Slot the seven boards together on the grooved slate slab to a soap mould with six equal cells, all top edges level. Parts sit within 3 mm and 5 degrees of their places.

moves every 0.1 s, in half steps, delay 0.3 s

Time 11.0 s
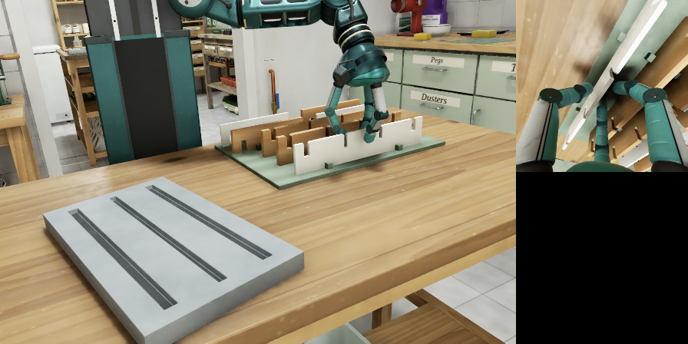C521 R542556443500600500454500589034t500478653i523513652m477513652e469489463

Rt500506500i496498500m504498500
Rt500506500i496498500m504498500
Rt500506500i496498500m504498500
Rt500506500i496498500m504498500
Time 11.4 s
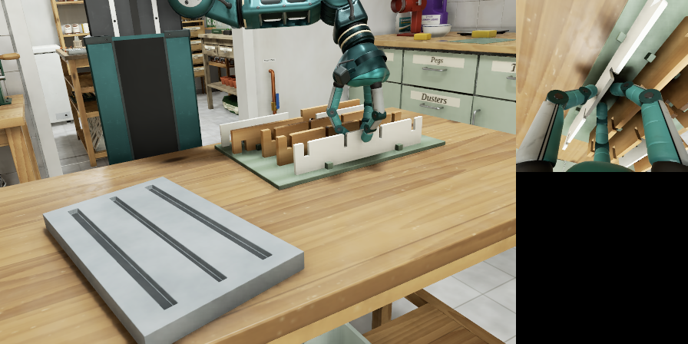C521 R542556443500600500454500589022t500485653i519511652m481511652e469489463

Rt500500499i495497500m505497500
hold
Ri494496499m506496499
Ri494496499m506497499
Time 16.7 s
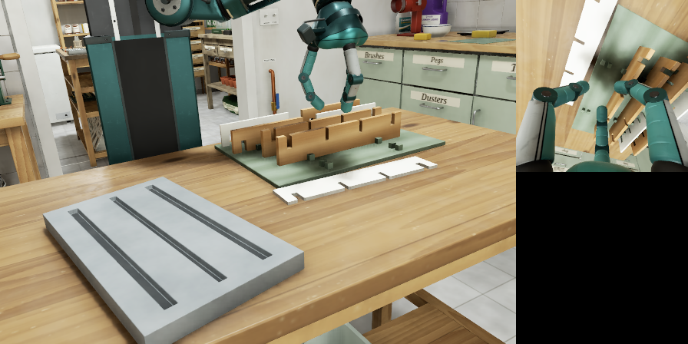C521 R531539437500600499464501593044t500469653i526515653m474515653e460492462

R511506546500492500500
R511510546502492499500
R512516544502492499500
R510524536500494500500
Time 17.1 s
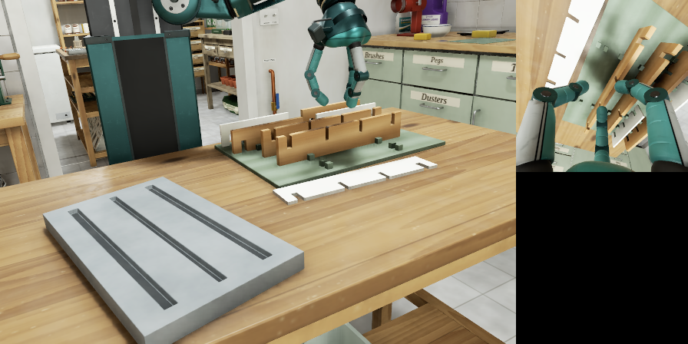C521 R534539447500600500459500591045t500469653i527515653m473515653e462492465

R508536519500496500500
R503542505
R502542499
R500538500
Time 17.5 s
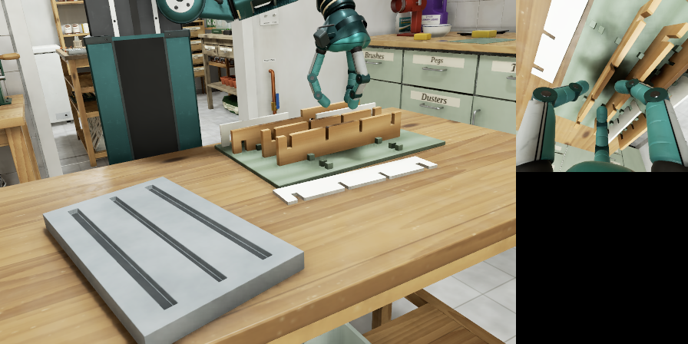C521 R536543455500600499454500589045t500469653i527515653m473515653e463491466

R500532500
R498528501
R499524498
R499518498
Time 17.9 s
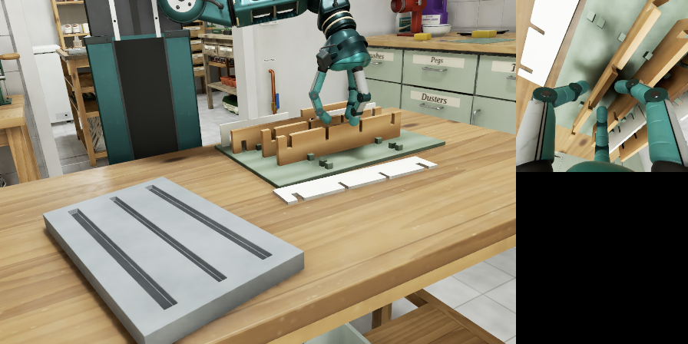C521 R537552455500600500454500589045t500469653i527515653m473515653e463491466

R497512499
R498508501
hold
hold
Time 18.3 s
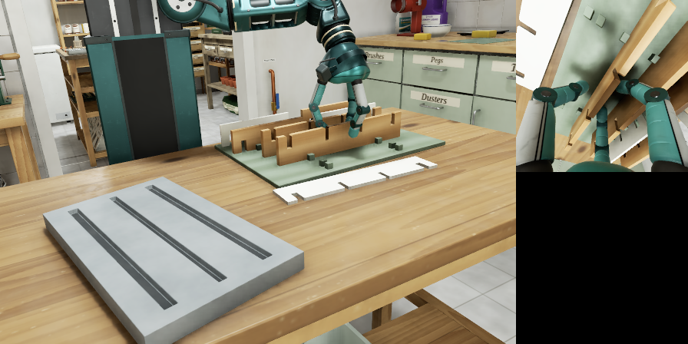C521 R536557455500600500454500589045t500469653i527515653m473515653e463491466

Rt500504500i497498500m503499500
Rt500502501i498499500m502499500
Rt500502501i497499500m502499500
Rt500502501i497498500m502499500
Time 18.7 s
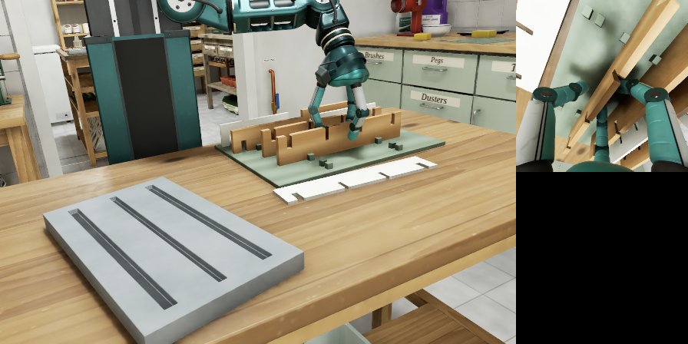C521 R536557455500600500454500589044t500470653i526515653m474515653e463491466

Rm502499500
Rt500502501m502499500
Rt500502501
Rt500502501
Rt500502501
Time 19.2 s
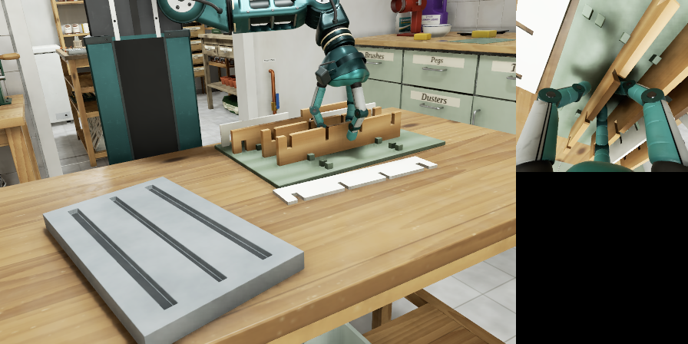C521 R536557455500600500454500589036t500473654i522513653m477513653e463491466

Rt500502501
Rt500502501
Rt500503500
Rt500504499
Rt500505499
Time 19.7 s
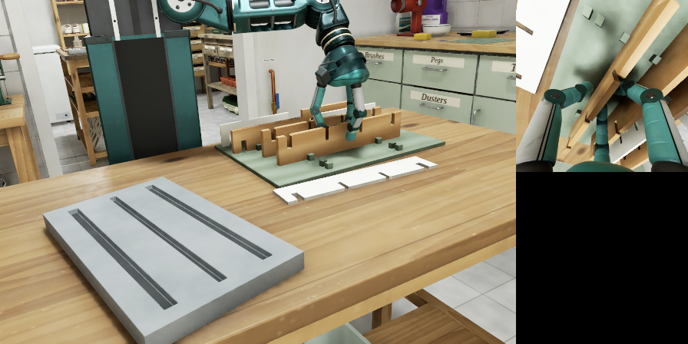C521 R536557455500600500454500589034t500476656i522513653m477513653e463491466

Rt500504499
Rt500504499
Rt500504499
Rt500504499
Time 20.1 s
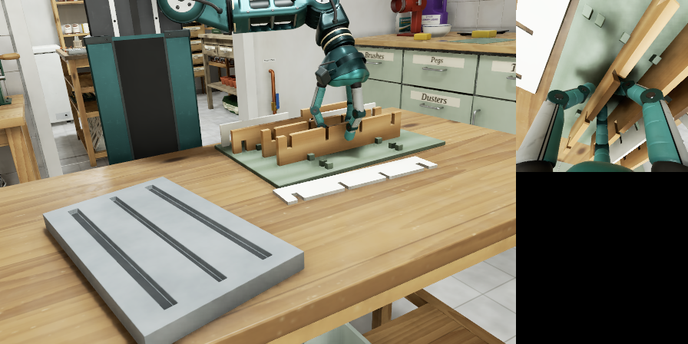C521 R536557455500600500454500589030t500481655i522513653m477513653e463491466

Rt500504499
Rt500504499
Rt500504499
Rt500504499
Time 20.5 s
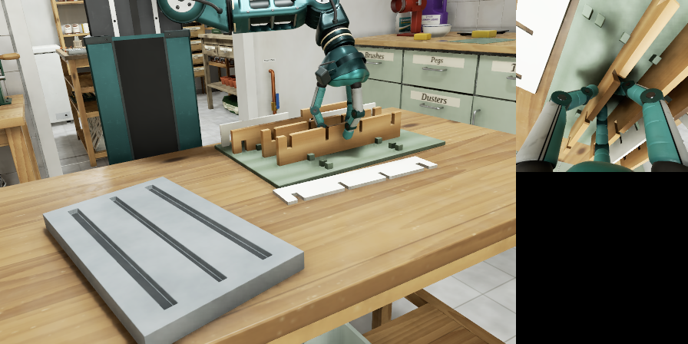C521 R536557455500600500454500589027t500486654i522513653m477513653e463491466

Rt500504499i500500499
Rt500504499m501499500
Rt500505499m502499500
Rt500505498
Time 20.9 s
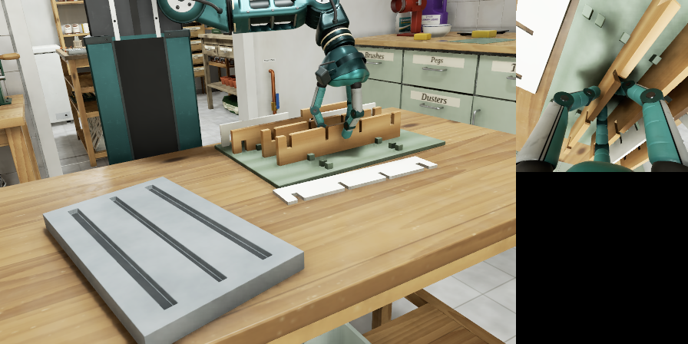C521 R536557455500600500454500589025t500489653i522513653m477513653e463491466

Rt500506497m503498499
Ri498499500
hold
hold
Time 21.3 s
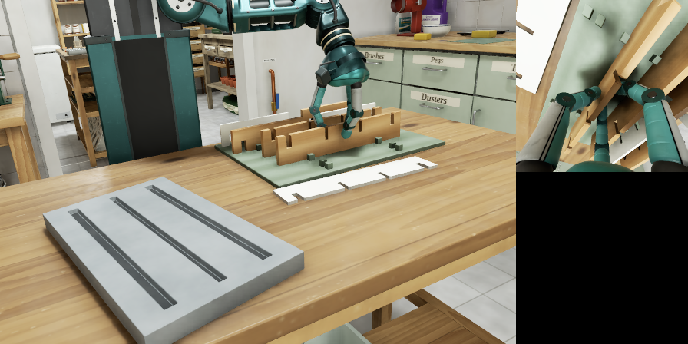C521 R536557455500600500454500589025t500490654i523513652m478513653e463491466

R500498500
R500494500
R500490500
R498488501
R498486501
R498486501
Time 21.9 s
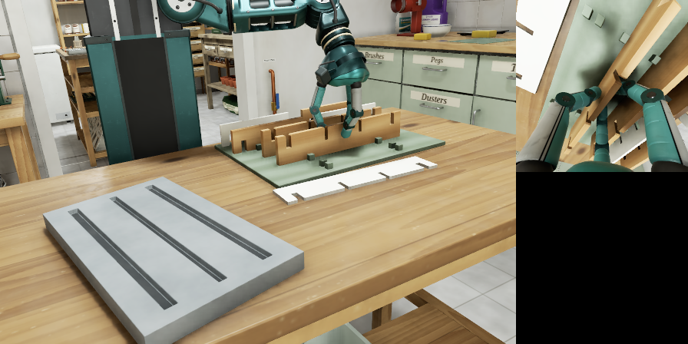C521 R536557455500600500454500589024t500490653i523513653m478513653e462491466

R500488500
R500492500
hold
R500498500
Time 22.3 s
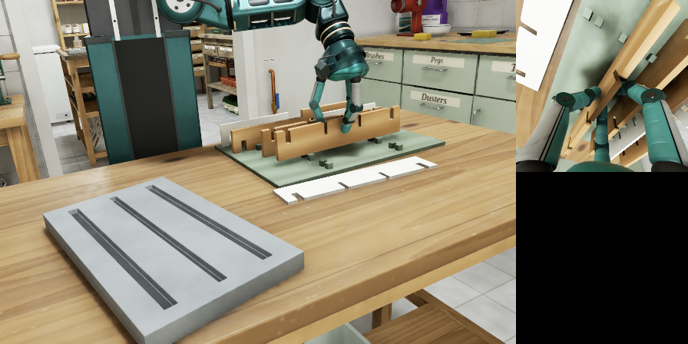C521 R536554456500600500454500589024t500490653i523513653m478513653e462491466

hold
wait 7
R499492498
R499484498
R500476500
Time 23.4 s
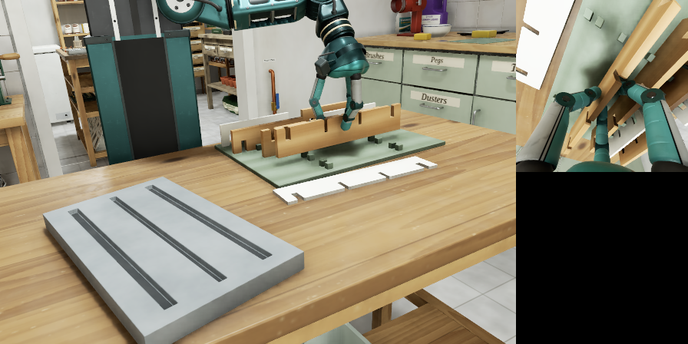C521 R536553456500600500454500589024t500490653i523513653m478513653e462491466

R500470500
R499464498
R496460493500502500500
R486458482500504500500
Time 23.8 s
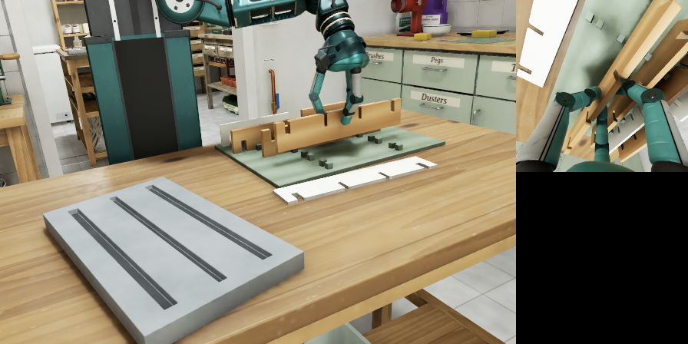C521 R536549455500600500454500589024t500490653i523513653m478513653e462491466

R474462473501508502500
R467472463501512502500
R464482458500516500500
R461488457500518500500
